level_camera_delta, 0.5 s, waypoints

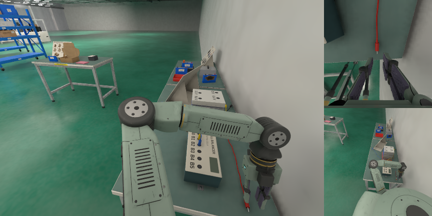R 304 495 236, 4 97 -22, 97 -9 -22, 26. Base. Head 21 32. Camera 571, 0 52 85, 100 0 0

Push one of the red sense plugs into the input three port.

R504515512500500500500 B500500500
